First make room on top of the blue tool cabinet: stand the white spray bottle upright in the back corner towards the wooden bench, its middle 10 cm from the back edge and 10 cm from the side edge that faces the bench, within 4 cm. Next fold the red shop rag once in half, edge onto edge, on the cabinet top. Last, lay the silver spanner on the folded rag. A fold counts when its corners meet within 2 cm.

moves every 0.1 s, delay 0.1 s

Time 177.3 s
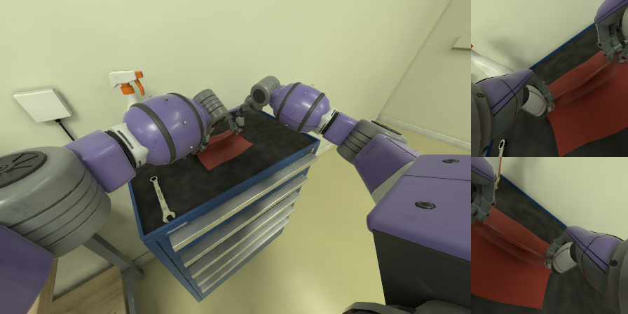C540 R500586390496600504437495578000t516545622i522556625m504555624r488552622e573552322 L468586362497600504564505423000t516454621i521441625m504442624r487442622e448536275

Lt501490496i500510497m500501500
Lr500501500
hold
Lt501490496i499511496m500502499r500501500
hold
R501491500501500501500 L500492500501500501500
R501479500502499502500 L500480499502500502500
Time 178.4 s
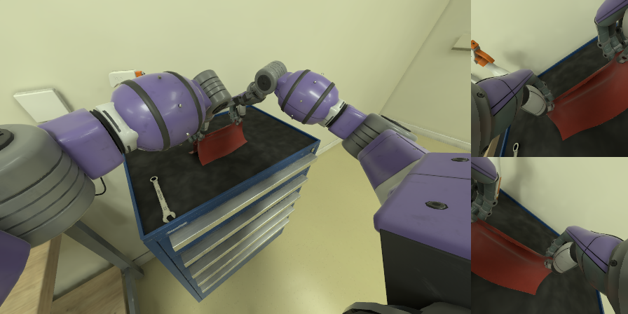C540 R500572390492599510436487576000t516545622i522556625m504555624r488552622e575549322 L469572362492599510563513423000t516454621i521441625m504443623r487445622e447530274

R516493484505499505500 L514493483505500505500
R521505479505500504500 L519505478504500504500
R523511476505500504500 L522513475504500503500
R523513475504500503500 L521514474504499503500
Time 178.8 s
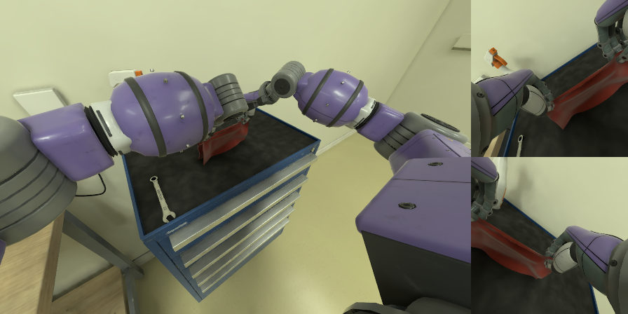C540 R508571381484597518437476574000t516545622i522556625m504555624r488552622e592543312 L477571353485597519562524425000t516454621i521441625m504443623r487445622e443528273

R522516476503500503500 L520517475503499503500
R521520478503500503500 L520520478503500503500t501490496e505519501
R518523481502500502500 L517523481502500503500e506523501
R515524484501500502500 L513525485e506526500
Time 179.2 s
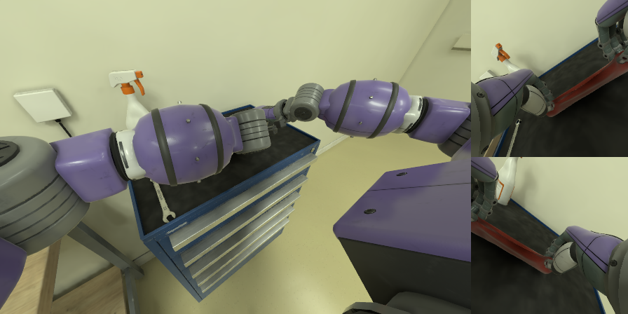C540 R516578372481596523438470572000t516545622i522556625m504555624r488552622e601533304 L484578344481595523561530426000t516454621i521441625m504443623r487445622e444533274

R511522489 L509523489500500501500r500501500e504524499
R508519492 L507519492e504519499
R506514495 L504513495e503515499
L501505498
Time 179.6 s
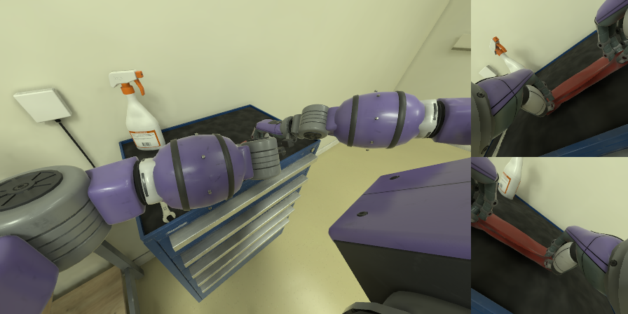C540 R520587367479595523438469572000t516545622i522556625m504555624r488552622e604527299 L488587339480595524560532427000t516454621i521441625m504443623r487445622e446544273

R501501500
hold
Rm500497499
Rt501508497i499492497m500499499r500502500 Lt501493497i499509497m500501500r500498500
Rt500498500i499499499m500503500r500506500 Lt500504501i500503499m500498501r500495500
Rt499488502i499505500m500508501r500509500 Lt499513503i500497500m500495502r500492500
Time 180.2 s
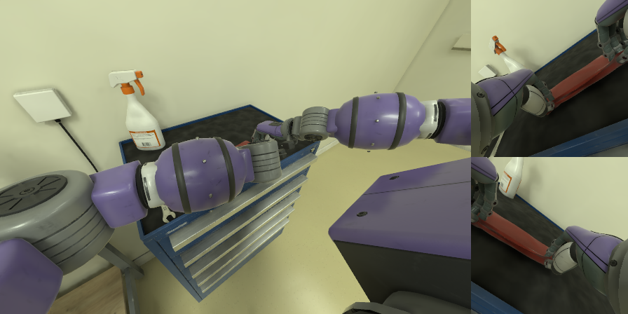C540 R520587367480595523438469572000t516544622i522556625m504555624r488553622e604527299 L488587339480595524560531427000t516454621i521441625m504442624r487445622e446544273

Rt499486503i499507501m500508502r500509500 Lt499516503i500496500m500494501r500492500
Rt499487503i500507501r500507500 Lt499514502m500496501r500495500
Rt500494501 Lt500506500
Ri500501500m500501500 Lt500502500
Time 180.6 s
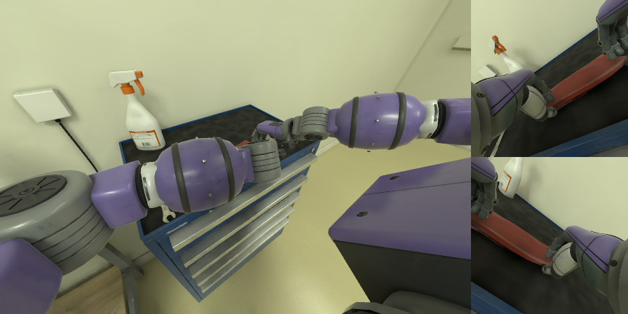C540 R520587367480595523438469572017t515531625i521563626m504563626r488563622e604527299 L488588339480595524560531427018t515470624i521437625m504437625r487436622e446544273

L501500500
R503500496498500498500 L504500496498500498500
R508500491495500496500 L508500491495500495500
R510492490494500495500 L509493489493500495500
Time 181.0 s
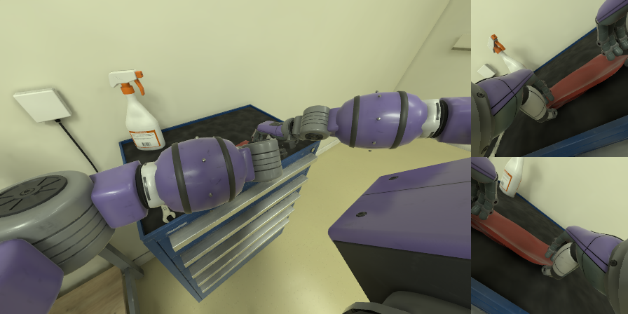C540 R522588365483597519437474573019t515530624i521564626m504564626r488564622e605525298 L490588337483596520562526426019t515470624i521437625m504437625r487436622e446545273

R508482491494500495500 L508482491494500495500e501488502
R506474493495500495500 L506474494495500496500e500474503
R503469495496500496500e502493495 L504469496496500497500e499465502
R502473498497500498500 L503472498497500498500e500467501
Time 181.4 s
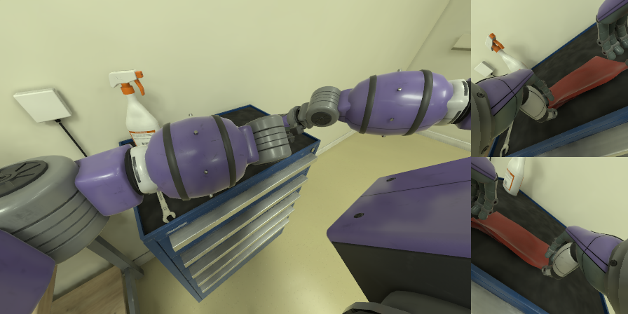C540 R525577362490599512436484575019t515530624i521564626m504564626r488564622e606520296 L493578334489599513563517424019t515470624i521437625m504437625r487436622e446535274

R501479499498499499500 L502478499498500498500e500472500
R501488499 L501488499e499483499
hold
hold
